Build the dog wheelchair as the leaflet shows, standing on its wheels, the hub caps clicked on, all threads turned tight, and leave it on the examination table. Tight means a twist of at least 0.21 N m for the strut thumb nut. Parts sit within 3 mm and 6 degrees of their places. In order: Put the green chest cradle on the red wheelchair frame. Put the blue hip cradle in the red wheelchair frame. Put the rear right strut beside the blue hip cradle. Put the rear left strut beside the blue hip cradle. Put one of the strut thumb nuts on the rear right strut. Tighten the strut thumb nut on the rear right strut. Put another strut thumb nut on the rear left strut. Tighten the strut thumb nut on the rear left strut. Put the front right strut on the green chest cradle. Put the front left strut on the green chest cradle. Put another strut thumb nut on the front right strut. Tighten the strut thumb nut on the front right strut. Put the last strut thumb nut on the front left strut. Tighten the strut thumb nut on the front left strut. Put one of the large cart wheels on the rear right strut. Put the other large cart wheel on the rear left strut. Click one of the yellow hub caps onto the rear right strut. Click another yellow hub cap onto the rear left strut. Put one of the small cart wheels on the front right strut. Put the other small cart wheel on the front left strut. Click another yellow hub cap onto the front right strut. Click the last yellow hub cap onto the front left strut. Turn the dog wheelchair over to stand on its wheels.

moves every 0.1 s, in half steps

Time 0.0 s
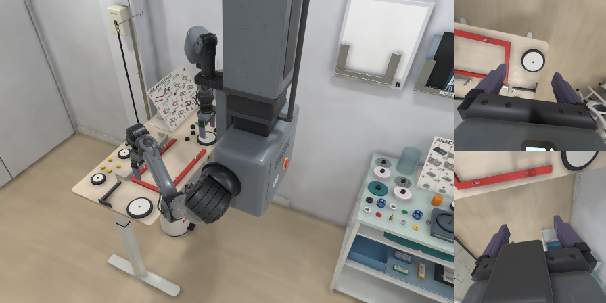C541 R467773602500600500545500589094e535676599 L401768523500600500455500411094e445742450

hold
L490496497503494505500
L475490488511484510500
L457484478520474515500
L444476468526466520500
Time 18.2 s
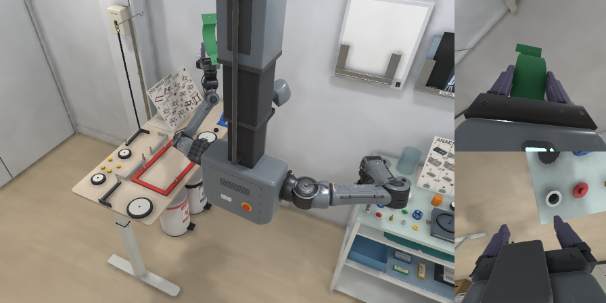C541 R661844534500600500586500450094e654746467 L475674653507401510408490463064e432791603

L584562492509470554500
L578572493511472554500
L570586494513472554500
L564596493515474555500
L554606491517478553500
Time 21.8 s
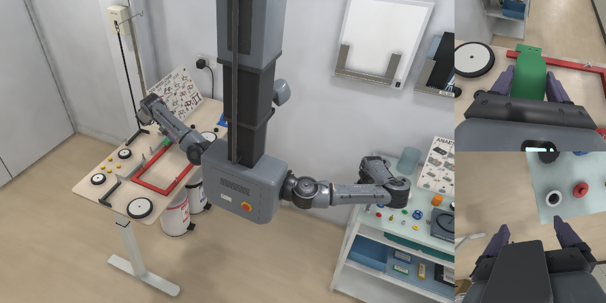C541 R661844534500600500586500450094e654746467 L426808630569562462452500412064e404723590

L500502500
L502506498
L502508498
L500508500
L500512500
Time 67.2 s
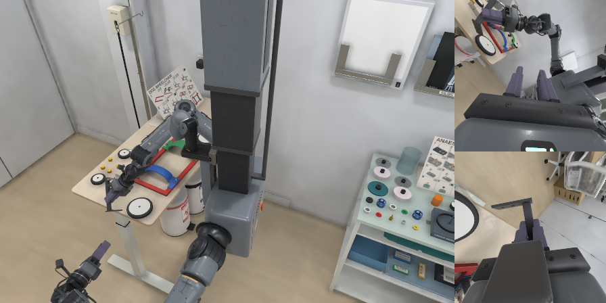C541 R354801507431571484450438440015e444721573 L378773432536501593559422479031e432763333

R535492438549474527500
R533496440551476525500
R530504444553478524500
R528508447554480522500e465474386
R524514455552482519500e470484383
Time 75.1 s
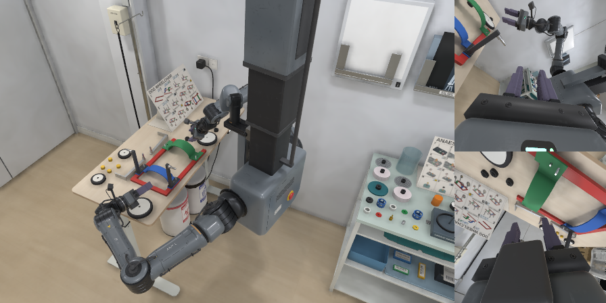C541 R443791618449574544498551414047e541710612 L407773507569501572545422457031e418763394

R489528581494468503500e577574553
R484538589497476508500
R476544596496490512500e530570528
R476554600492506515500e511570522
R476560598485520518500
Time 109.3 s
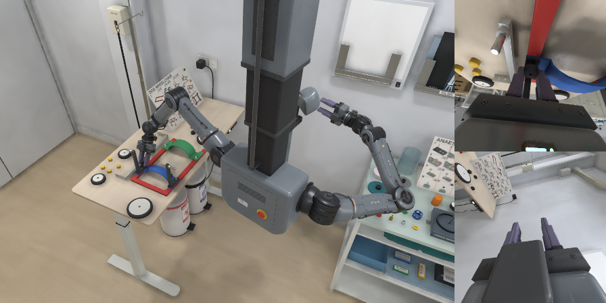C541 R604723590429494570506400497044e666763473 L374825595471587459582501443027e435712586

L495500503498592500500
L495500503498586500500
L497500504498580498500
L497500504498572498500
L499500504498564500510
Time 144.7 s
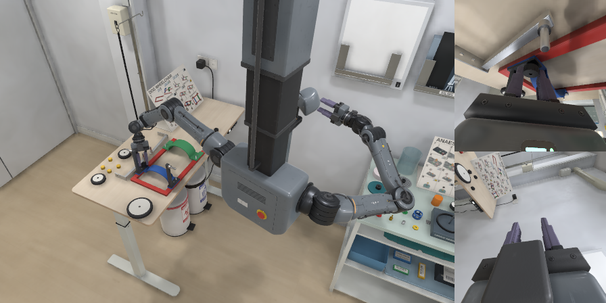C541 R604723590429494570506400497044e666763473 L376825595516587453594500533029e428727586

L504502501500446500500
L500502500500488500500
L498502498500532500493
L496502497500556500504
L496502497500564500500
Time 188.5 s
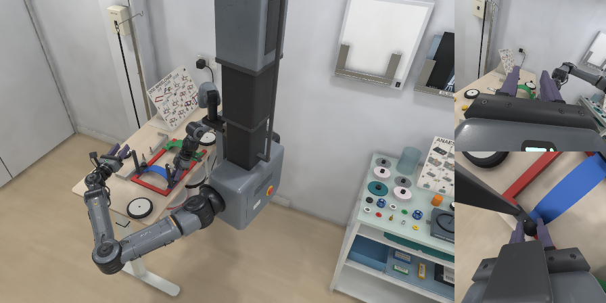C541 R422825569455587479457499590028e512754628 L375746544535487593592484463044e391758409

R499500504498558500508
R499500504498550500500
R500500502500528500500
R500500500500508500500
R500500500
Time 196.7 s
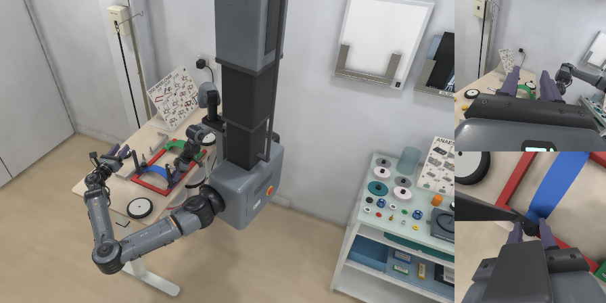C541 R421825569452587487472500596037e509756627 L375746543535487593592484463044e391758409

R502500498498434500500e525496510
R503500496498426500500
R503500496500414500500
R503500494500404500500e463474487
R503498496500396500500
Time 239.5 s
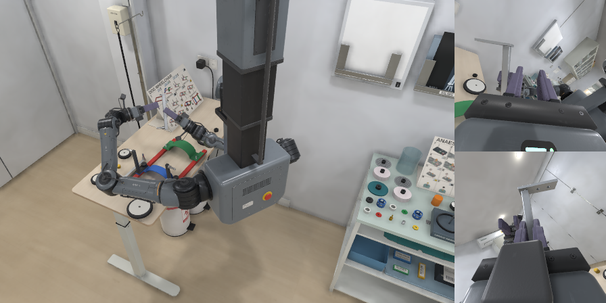C541 R413746616422440518474557578015e538809591 L407728604589493545536449422031e370756495

R556516534467518507500e525540465 L518418490493490505500
R575518545458522510500e527548451 L517464476490488501500
R590522551452524511500e526550441 L511532467493490495500
R597524554450524513500e525546439 L499588465495492489500
R603526557449524517500e520540440 L493616467498494488500
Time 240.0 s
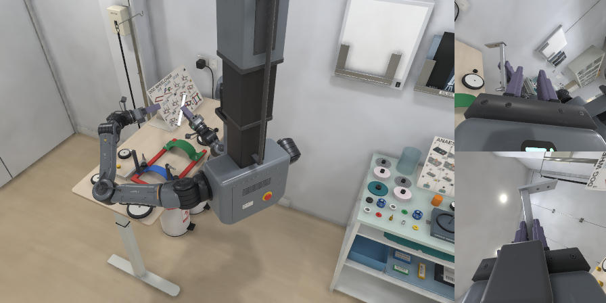C541 R436752629436448557480583553015e546821578 L410732597584494553541443429031e369760486

R609526560449522519500 L492616469499494490500
R609526560451520519500 L492604473499496492500
R611528558453520522500 L493590477499498492500
R611528558452520524500e504518460 L494570483499498494500
R611530558452518524500e502512470 L495552489499500496500
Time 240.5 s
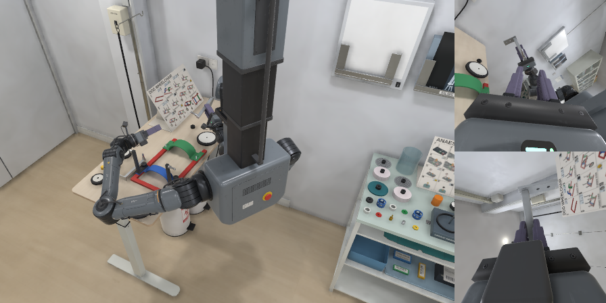C541 R467760644458471586468593515015e550829564 L408757591582489556539439431031e370772471

R609530558454518524500e497508475 L497526495500500498500
R609532556454518524500 L498508500
R610534554456516526500
R608536551456516528500 L500500500
R608538550455516530500e483496506
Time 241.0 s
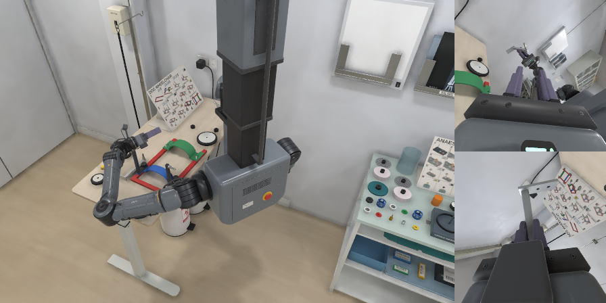C541 R498770658475503597444581483015e548830559 L407759590582488556539439431031e371773470

R603538547457516530500e483492518
R593536543462516529500e481490522
R580532537466514526500e481488522
R561526529473510520500e487488522
R542520518482508514500
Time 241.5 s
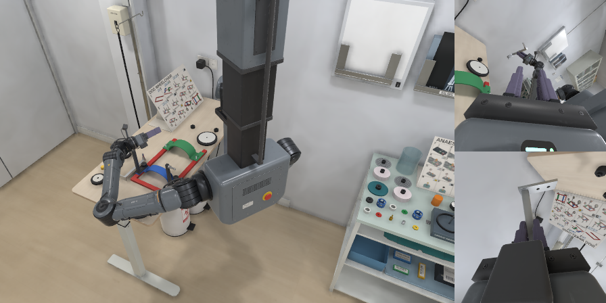C541 R519779668483529594424557469015e544828564 L407759590582488556539439431031e371773470

R523512509491504507500
hold
hold
R500498500500502500500
hold
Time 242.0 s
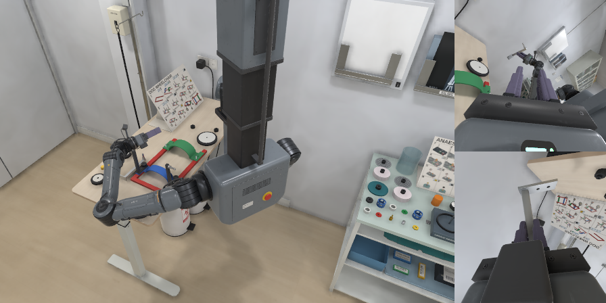C541 R521780669484531594422555469015e544827566 L407759590582488556539439431031e371773470

hold
B500500501
B500500506
B500500516
B500500527
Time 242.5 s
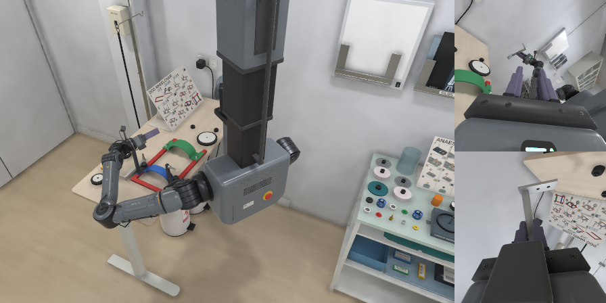C541 R516780669481531593424555466015e543827567 L404759587580488559541439432031e371773467

B500500538
B500499548
B500499556
B500500563
B500500569
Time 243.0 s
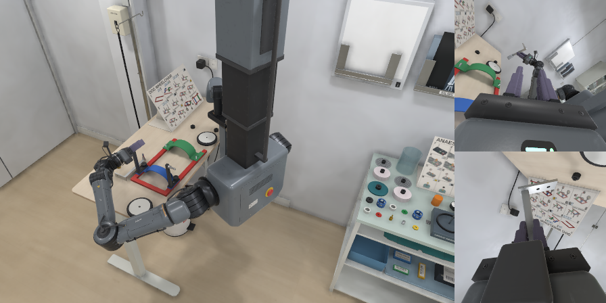C541 R480780666462531587432555451015e529827572 L388759563566488574554439442031e379773441

B500499574
B500499576
B500499576
B500500576
B500500573
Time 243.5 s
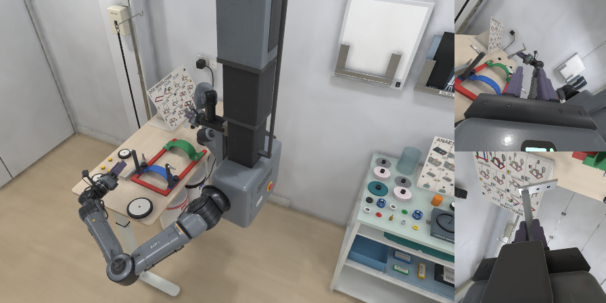C541 R431780650438531572449555433015e506827574 L374759524541488590569439461031e401773406

B500499568
B500499562
B500500555
B500500547
B500500537
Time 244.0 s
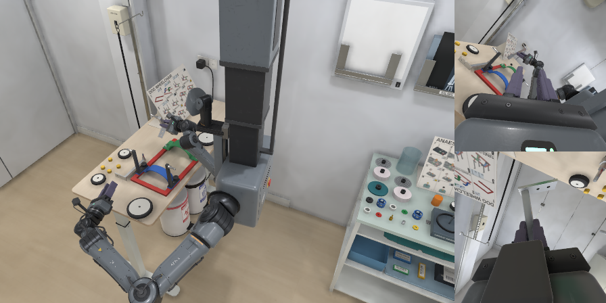C541 R400780629424531558465555424015e488827571 L371759494521488597575439476031e425773383

B500500526
B500500514
hold
hold
R507508521486504500500 B500500500
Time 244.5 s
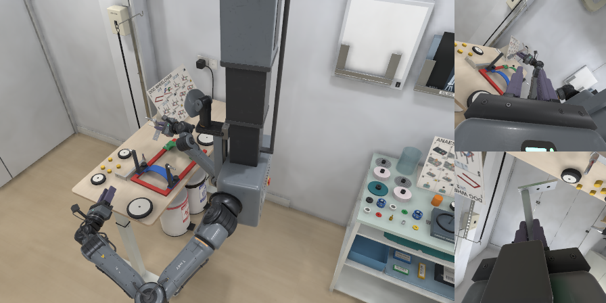C541 R396780626422532554467554422015e485827570 L371759489518488598576439479031e430773379

R516518543469508502500
R523526564460512500500
R528532577454514500500
R529540583452514499500
R528550575452514497500
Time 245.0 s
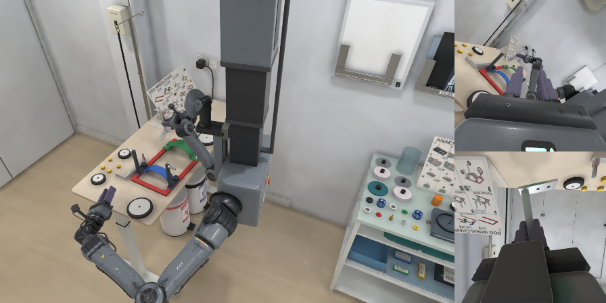C541 R403789644428552545457518411015e477822577 L371759489518488598576439479031e431773379

R523554554458514496500
R517552537466512497500
R509550519480508499500
R501544504
R498528498
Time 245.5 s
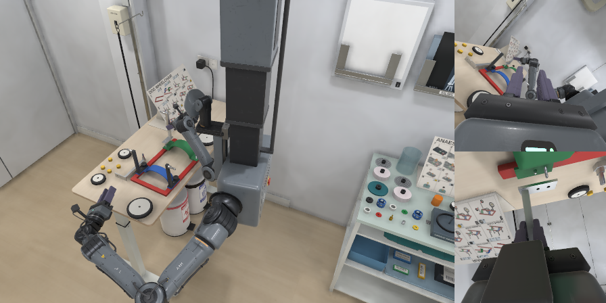C541 R406803651431562538451499413015e473820576 L371759489518488598576439479031e431773379

hold
hold
hold
R498504498
R496510497500500498500
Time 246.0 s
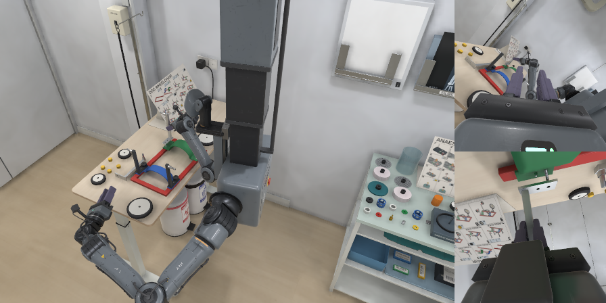C541 R406804651432562539451500413015e472819574 L371759489518488598576439479031e431773379

R496510499
R500510502
R500510500
R500510498
R500508500
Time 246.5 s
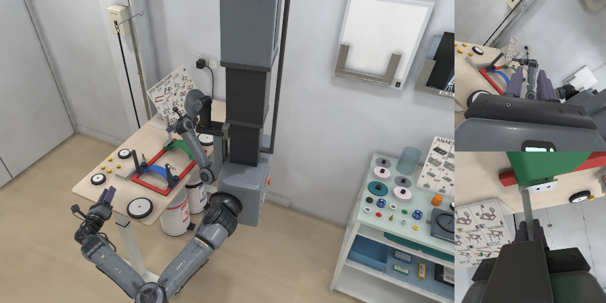C541 R406807651432563539451500413015e470819570 L371759489518488598576439479031e431773379

hold
hold
hold
R500508500
R500518500500502500519
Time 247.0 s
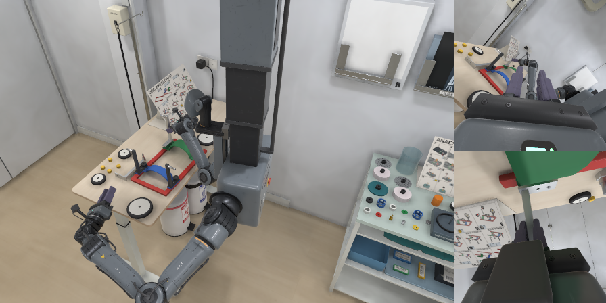C541 R406808651432563539451500413015e468818567 L371759489518488598576439479031e431773379

R498520498
R500516500
R500508500
hold
hold
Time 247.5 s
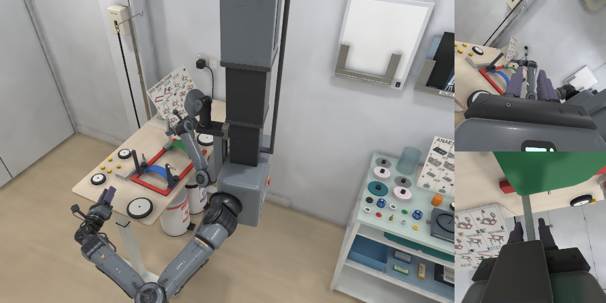C541 R406811651433563539450500413034e465816561 L371759489518488598576439479031e431773379

hold
hold
R519476493 L489510480495494495500
R537452479504500501500e594552594 L478524458491488493500
R537442465516494502500e590544565 L476536440486484488500
R523432451529490506500e558528516 L472544423482482485500
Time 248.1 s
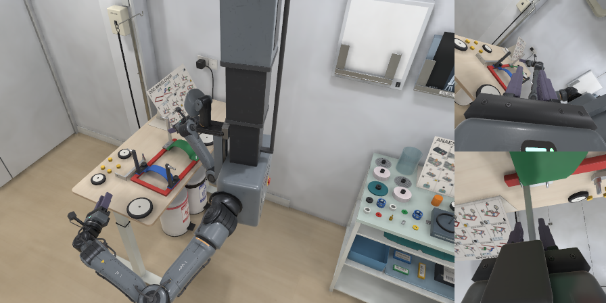C541 R412802647432560542451505413034e480824574 L367764481509494599574433489031e435770374

R503424438541488510500e518518458 L471548407478480485500
R493426436547488511500e482504399 L479546408478480487500
R494452459531492508500e488500413 L490530442485488492500
R498482488e509506465
Re519510493 L501502506
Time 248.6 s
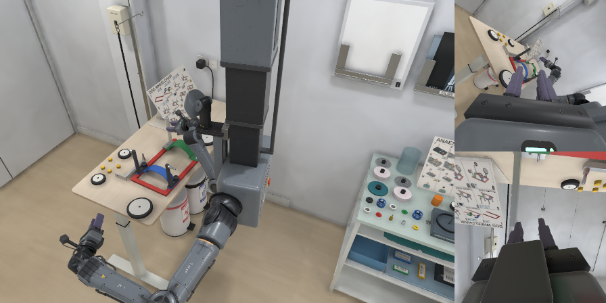C541 R411788635425542551457528414034e483827561 L362773463496509600567427509031e443764367

R501496504e521508495
Re519506495
R497486481510498501500 L498510473494494497500
R488456458529492506500e527510480 L497532435485488490500
R483432437543488510500e530510472 L502542415480486487500
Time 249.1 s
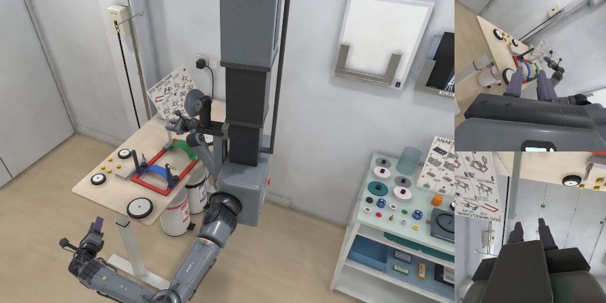C541 R410783632423535553459536416034e490830560 L362777458492514599564425515031e446761364

R477424420549488511500e532510490 L503536420481488489500
R470416415553486511500e524508499 L505528438485490492500
R466414414555486514500e514506500 L504522454487492492500
R464416412555486514500e510504503 L504514468491496495500
R462418408553486511500e502500512 L502506484
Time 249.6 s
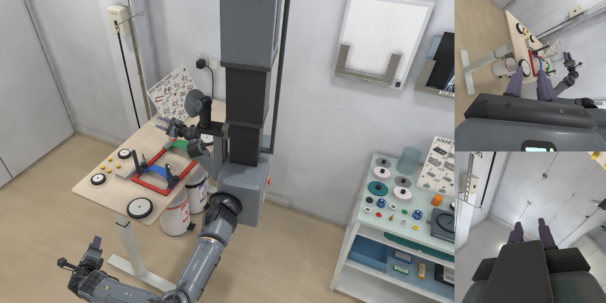C541 R401761609414499552462569438034e495832559 L363784441486528595557424531031e453753361

R460418408555486512500
R458422407555486512500
R458424407555484512500
R458426407555484514500
R460432412555486512500
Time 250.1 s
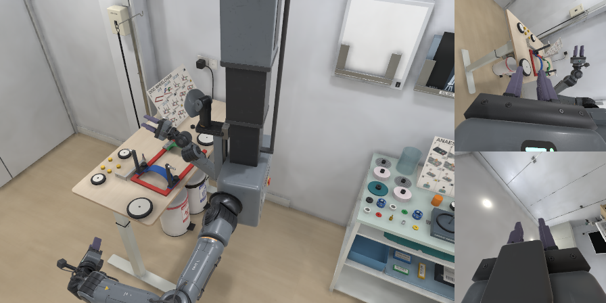C541 R390739583410468531460588475034e490829568 L363784441486528595557424531031e454753360

R464434414555486512500
R465436416555484512500e461468577
R467442421555484512500e458460583
R471448431553486511500e461454575
R476456440549488511500e464452568
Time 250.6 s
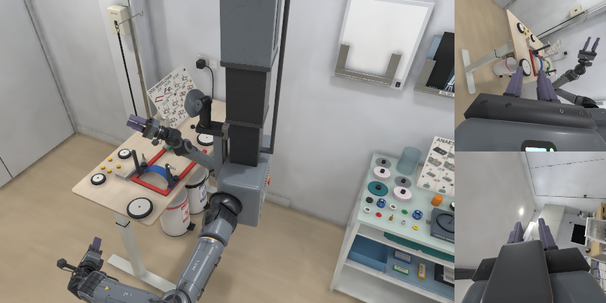C541 R380722561413451497451586516034e479820586 L363784441486528595557424531031e454753360

R482466453539488508500
R489476466531490506500
R495484481520494505500
R497494494508498501500
hold
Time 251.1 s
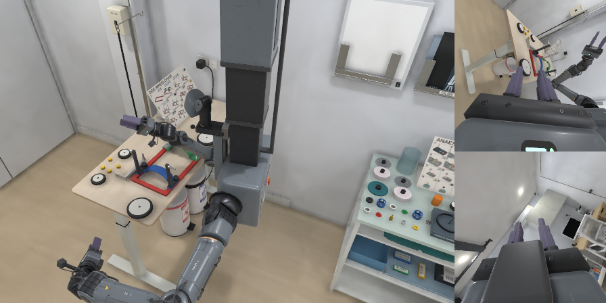C541 R377716552416450479445577533034e474812595 L363784441486528595557424531031e454753360

hold
hold
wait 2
B500500497
B499499491
B498499484
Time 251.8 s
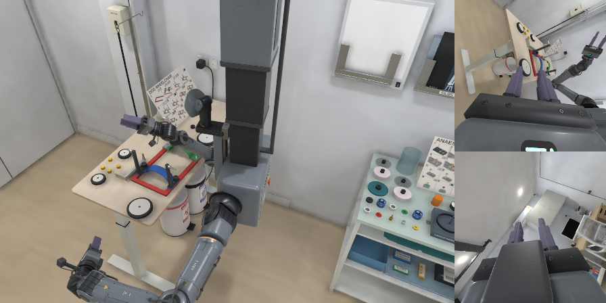C541 R378716554416450480446577534034e475812596 L362784443487528595557424531031e452753361

B498499478
B498498471
B497499465
B496500460
B496501454
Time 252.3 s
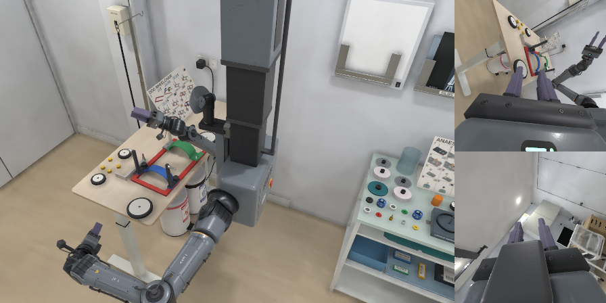C541 R387716570414450490450577540034e489812600 L359784461498528596560424523031e438753369

B495501448
B495500444
B494500439
B493499435
B493499431
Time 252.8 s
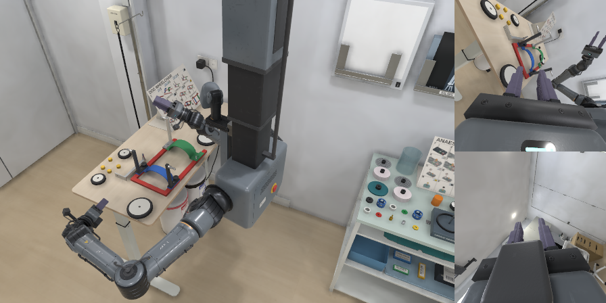C541 R410716594414450510461577550034e516812601 L358784495520528594564424509031e414753388

B493499428
B492499424
B492498422
B492497420
L500500500 B492496418
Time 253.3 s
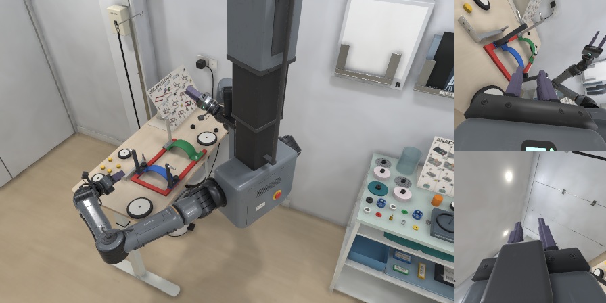C541 R447717619421450534477577559034e551812595 L369784539546528584564424490031e392753420

B492496417
B492496417
B492496417
B492495418
B492495419
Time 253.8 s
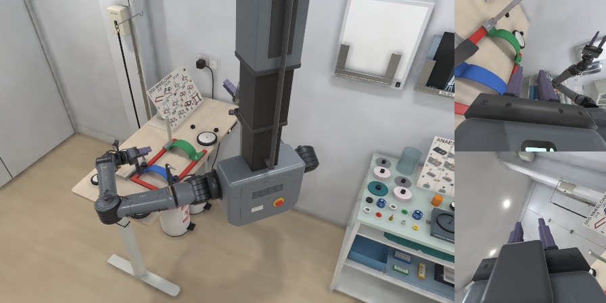C541 R496716633436450558497577564034e586812577 L395784582571528565558424471031e380753462

B492496421
B492496423
B493496425
B493496428
B494496432
